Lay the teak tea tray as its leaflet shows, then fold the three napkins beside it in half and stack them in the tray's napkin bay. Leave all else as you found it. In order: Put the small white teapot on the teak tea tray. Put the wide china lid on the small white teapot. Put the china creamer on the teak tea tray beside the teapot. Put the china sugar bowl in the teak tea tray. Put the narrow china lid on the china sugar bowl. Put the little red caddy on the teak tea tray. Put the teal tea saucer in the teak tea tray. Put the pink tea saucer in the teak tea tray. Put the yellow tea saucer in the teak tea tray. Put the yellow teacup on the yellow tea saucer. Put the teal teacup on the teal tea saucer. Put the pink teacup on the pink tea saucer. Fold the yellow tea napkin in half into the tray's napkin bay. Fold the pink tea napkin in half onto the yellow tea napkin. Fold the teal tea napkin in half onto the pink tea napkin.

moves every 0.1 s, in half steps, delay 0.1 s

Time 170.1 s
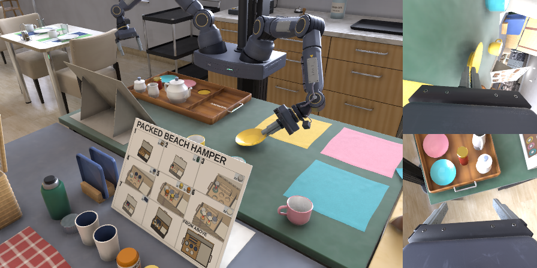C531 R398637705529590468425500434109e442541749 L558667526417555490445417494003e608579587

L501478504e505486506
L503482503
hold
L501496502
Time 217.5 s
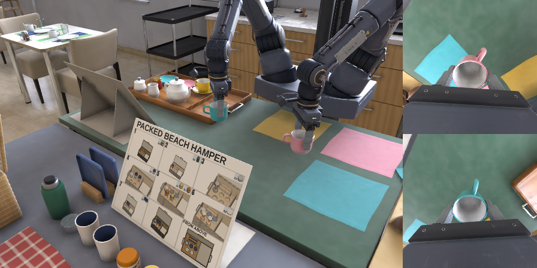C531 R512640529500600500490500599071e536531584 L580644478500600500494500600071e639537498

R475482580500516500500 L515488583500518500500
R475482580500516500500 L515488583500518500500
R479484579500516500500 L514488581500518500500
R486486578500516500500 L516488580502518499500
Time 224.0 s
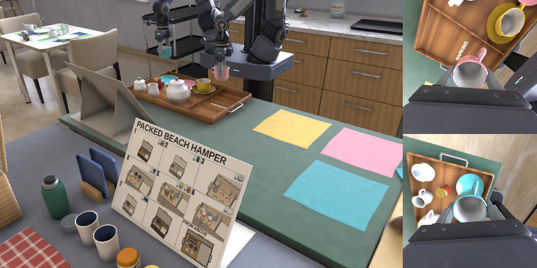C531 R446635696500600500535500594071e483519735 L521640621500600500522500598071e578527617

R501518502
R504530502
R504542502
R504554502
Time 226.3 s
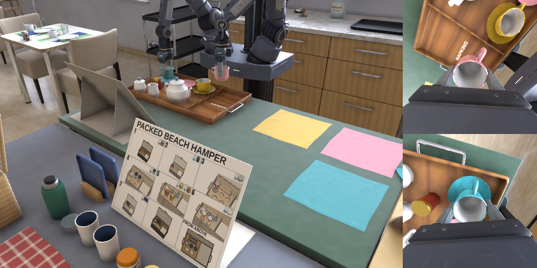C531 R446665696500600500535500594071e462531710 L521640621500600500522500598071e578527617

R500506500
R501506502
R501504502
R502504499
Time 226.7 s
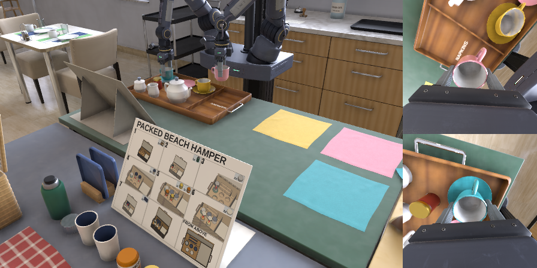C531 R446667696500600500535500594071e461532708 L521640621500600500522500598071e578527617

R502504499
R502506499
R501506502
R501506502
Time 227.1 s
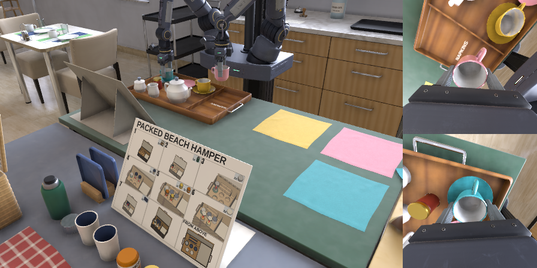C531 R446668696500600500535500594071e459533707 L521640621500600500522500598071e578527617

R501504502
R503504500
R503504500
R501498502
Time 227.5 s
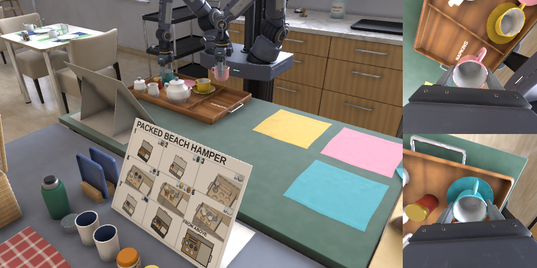C531 R446669696500600500535500594071e459534707 L521640621500600500522500598071e578527617

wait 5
R503498500500500500514
R503498500500500500508
hold
R501500502
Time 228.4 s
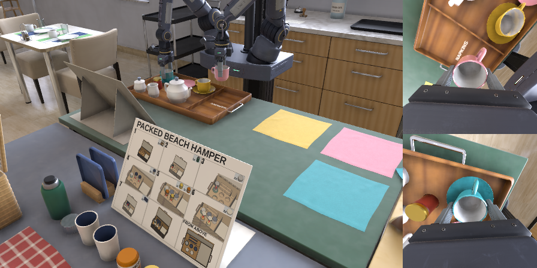C531 R446669696500600500535500594079e459534707 L521640621500600500522500598071e578527617

R501500502500500500510
hold
hold
hold
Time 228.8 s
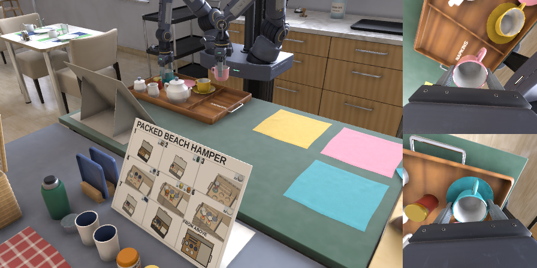C531 R446669696500600500535500594089e458534707 L521640621500600500522500598071e578527617

hold
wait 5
R501488502
R503476500
R503460500
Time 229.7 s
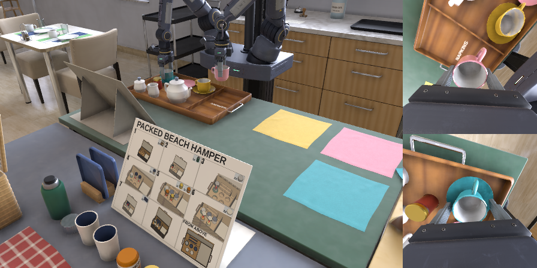C531 R446668696500600500535500594089e460532708 L521640620500600500522500598071e578527617

R501448502
R498438501
R497434500500498500500
R493440501500492500500
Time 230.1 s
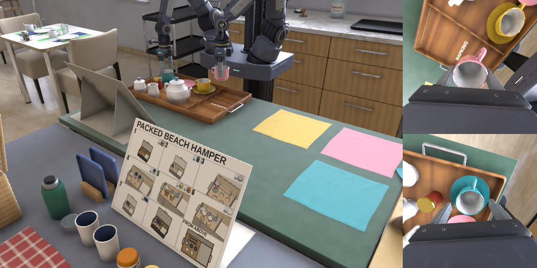C531 R446655696500600500535500594089e470525717 L521640621500600500522500598071e578527617

R487452503500484500503 L501498502
R481464502500476500500 L493498508
R477476503500472500497 L487500516
R474482503500468500500 L480500526
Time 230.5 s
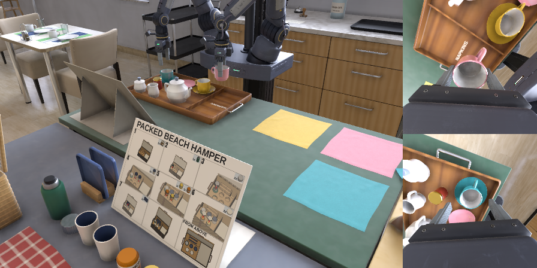C531 R443648696500600500523500597089e474522724 L520640621500600500521500598071e576527617

R471486503500468500495 L474500534
R471486503500468500500 L464500545
R471486503500468500500 L456500551
R473486501500468500500 L452502555
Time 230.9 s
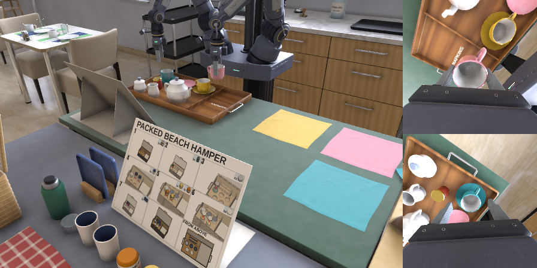C531 R436645697500600500500500600085e473523725 L514640629500600500522500598071e568528619

R473486501501468502500 L453502553
R474486503501468502500 L454500555
R474486503500468500497 L454500555
R473486504500468500500 L453500553
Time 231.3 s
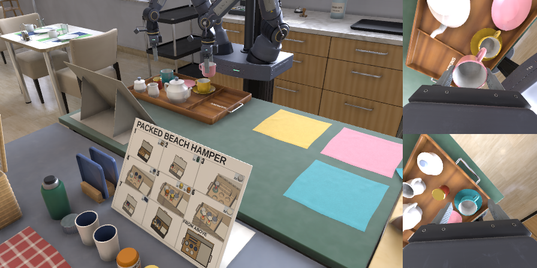C531 R430642697500600500474500597085e471523726 L502641641500600500522500598071e557530622

R471486503500468500496 L453502553501502502500
R473486501500468500500 L455502552
R474486500498468501500 L454502555
R477488500498472501500 L453500553
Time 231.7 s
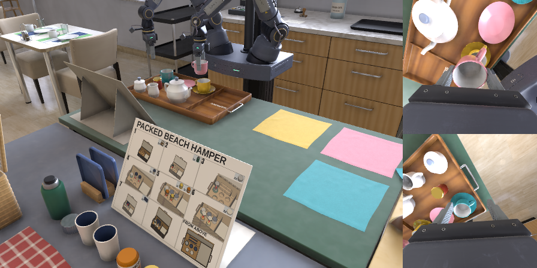C531 R423639697500600500452500588081e470524727 L492642652500600500522500597071e547533628

R481488502500478500500 L455500552
R487490500501484502500 L455500552
R491494502501488502500 L456502554
R497496503 L459510551
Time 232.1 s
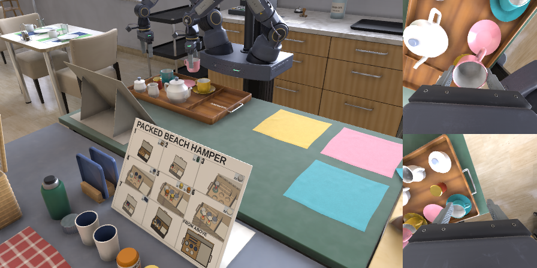C531 R420638697500600500441500581081e469525727 L482642663500600500522500597071e538536634

L461520547
L467534542
L472544538
L479554528
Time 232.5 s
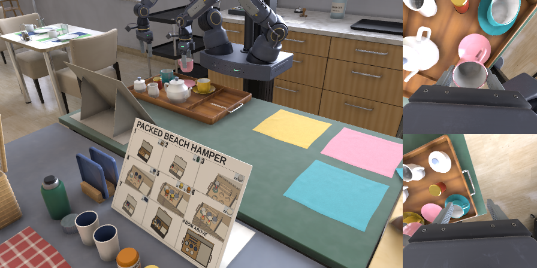C531 R419638698500600500440500580081e469525727 L475648672500600500522500597071e528543641

L487558519e462540513
L495556509
L501546504
L503536500
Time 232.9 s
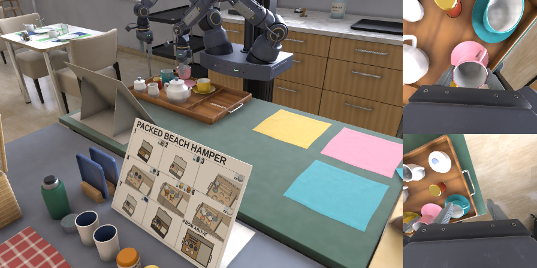C531 R419638698500600500441500580081e469525727 L472661675500600500522500597071e521550643

L504524502
L503512500
hold
hold
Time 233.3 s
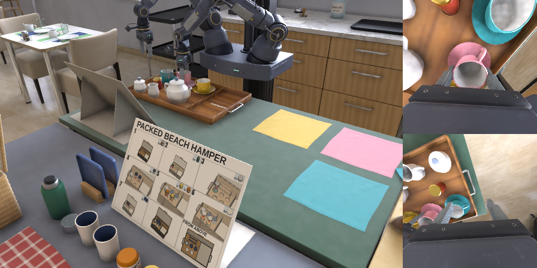C531 R419638698500600500441500580081e469525727 L472665675500600500522500597071e520552643

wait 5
L503500500
L502502499
L502504499
L502506499
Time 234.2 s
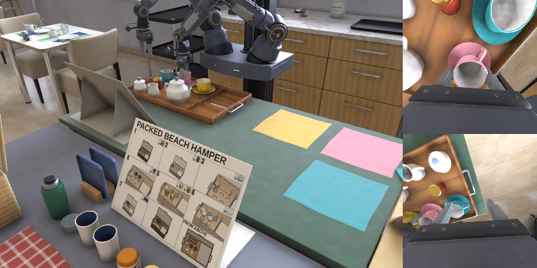C531 R419638698500600500441500580081e469525727 L472665675500600500522500597071e520552643

L503506500
L503504500
L503504500
L504504499
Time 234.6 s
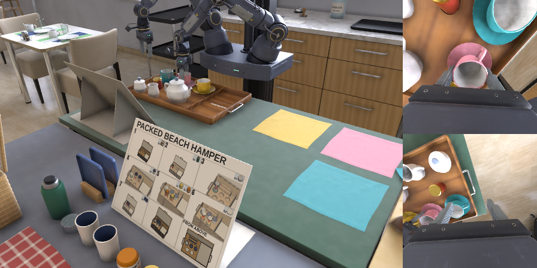C531 R419638698500600500441500580081e469525727 L472667675500600500522500597071e519553644

L503506500
L503506500
L503506500
L503504500
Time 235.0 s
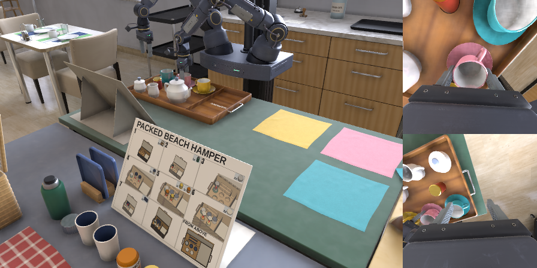C531 R419638698500600500441500580081e469525727 L472668675500600500522500597071e519554644

L503504500
L502504499
L502506499
L503498500
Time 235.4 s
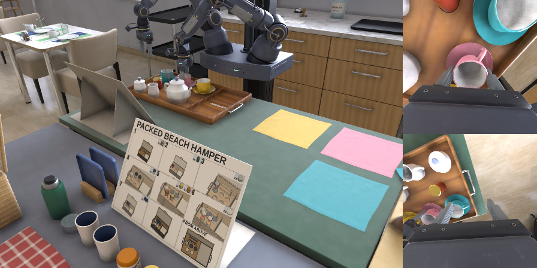C531 R420638698500600500441500580081e469525727 L472669675500600500522500597071e518554644

hold
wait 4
L503498500500500500514
L502498499500500500508
hold
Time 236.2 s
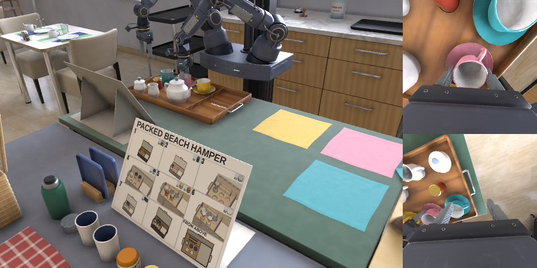C531 R419638698500600500441500580081e469525727 L472669675500600500523500597071e518554644

L503500500
hold
hold
L503498500500500500510
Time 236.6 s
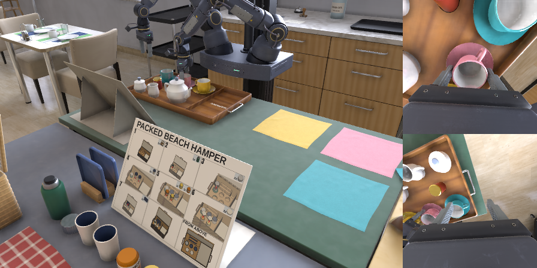C531 R419638698500600500441500580081e469525727 L472669675500600500522500597079e518554644

hold
hold
hold
hold
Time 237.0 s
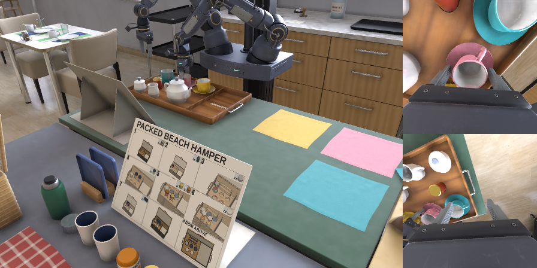C531 R419638698500600500441500580081e469525727 L472669675500600500522500597089e518554644

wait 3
L503488500
L503474500
L501458502
L503448500
L502436499
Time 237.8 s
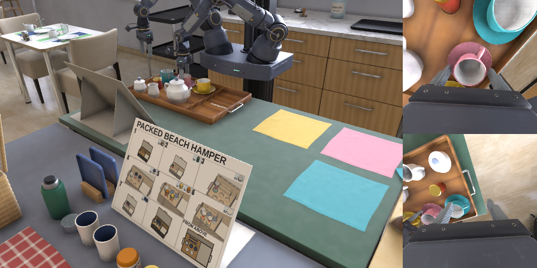C531 R419638698500600500441500580081e469525727 L472662675500600500523500597089e521550643

L503428495
L504428486
L510438477500496500496
L511452463500484500500
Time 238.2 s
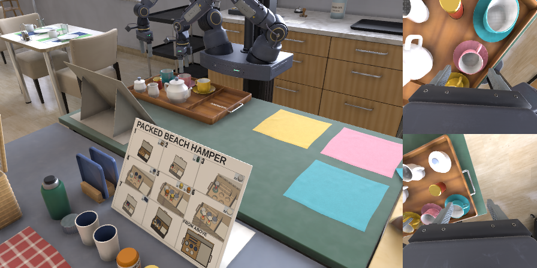C531 R419638698500600500441500580081e469525727 L473649673500600500522500597089e528543640

R504498499500500500503 L512462452500474500492
R512498496 L515474439500468500500
R525498490500498500496 L517482432500466500495
R537498483500496500500 L518486426500466500500
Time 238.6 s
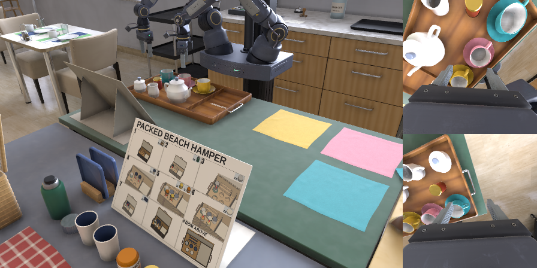C531 R422638697500600500440500580084e469524727 L475642660500600500501500600077e535538635

R550500475500496500490 L519486425499466498496
R561500471500494500500 L519486425499468498500
R572500465500494500500 L518486424500466500496
R577500461500494500497 L518486426500468500500
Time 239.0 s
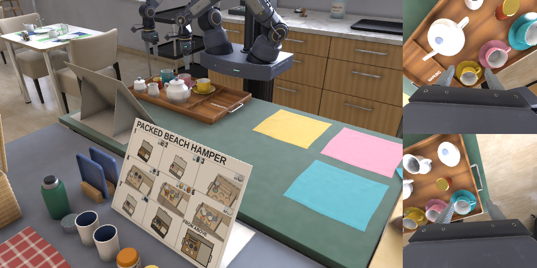C531 R431638692500600500438500578074e473523727 L478639647500600500480500598069e541535630

R579500461498494501494 L518488426500466500496
R576500464500494500500 L518488426498468501500
R576500464500494500497 L519488425498468501496
R577502461500494500500 L519492425500468500500
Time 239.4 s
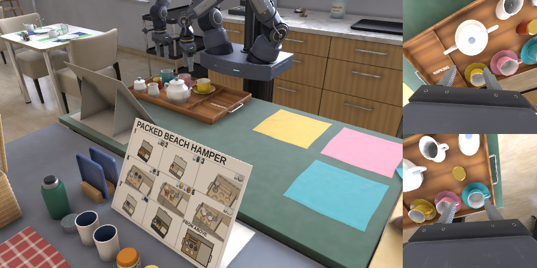C531 R447638684500600500434499575065e476521727 L482637631500600500457500590061e547534625

R578502463500492500497 L520498427500466500496
R578502463499492498500 L520506427500470500500
R576500464499494498497 L523512430500474500497
R578500463499494498500 L525522429499476498500e509514467
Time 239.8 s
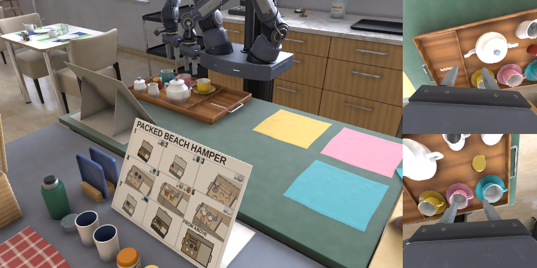C531 R464639675500600500430500572059e478520724 L486638614500600500436500577054e550534621

R578502463500494500497 L524526431500478500497e508518468
R577502461500494500500 L522526438500482500500e504516473
R578502463500492500497 L520522448498484501500e502514480
R576500464499492498500 L514516463498488501500
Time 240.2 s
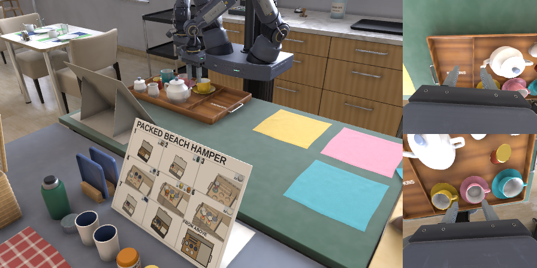C531 R478639668499600500428499569053e480520716 L490643602500600500427500568051e552538615

R576502464499494498497 L510512474500490500500
R574502461499494498500 L504504486
R575504460500494500500
R573506456
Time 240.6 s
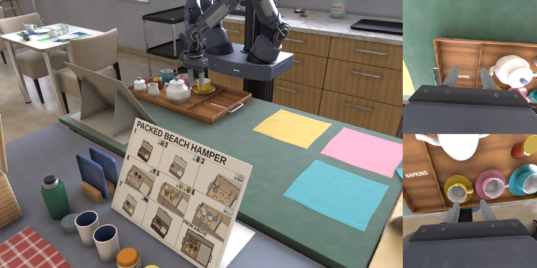C531 R493640660500600500424500565050e483520706 L491645597500600500423500564051e552539613

R572506455500498500500
R569508455
R569510452
R566512452499500498500
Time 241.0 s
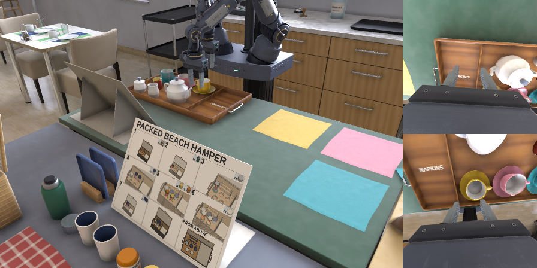C531 R510642649499600500423499564050e490522693 L491645597500600500423500564051e552539613

R566512452
R558510458
R548506467
R537504475
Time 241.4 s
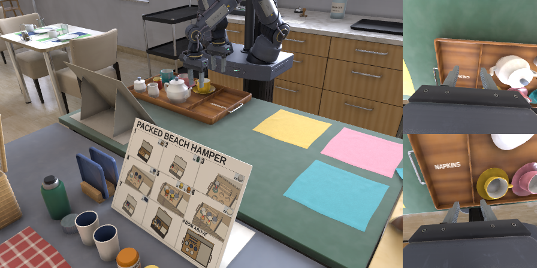C531 R520644640500600500423499564050e497526683 L491645597500600500423500564051e552539613

R526504481
R514502491
hold
hold
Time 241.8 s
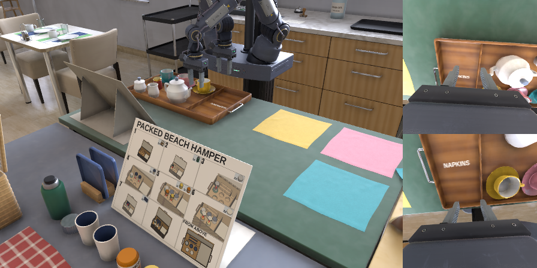C531 R525645637500600500423500564050e499527681 L491645597500600500423500564051e552539613

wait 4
R500500503
hold
hold
hold
B500502500
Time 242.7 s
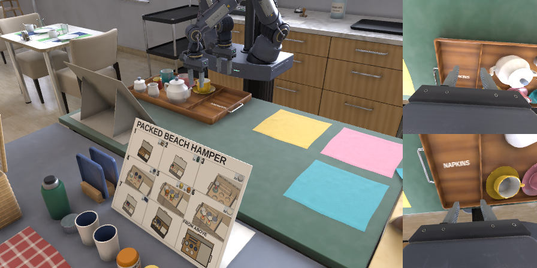C531 R525645637500600500423500564050e499527681 L491645597500600500423500564051e552539613

B499509500
B498518500
B497528500
B497537500
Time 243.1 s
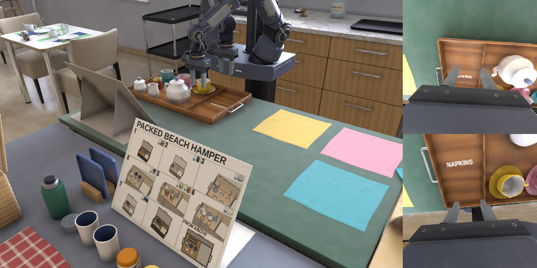C531 R530645634500600500423500564050e504527677 L497645594500600500423500564051e557539610

B496547500
B495554500
B494560500
B494566500
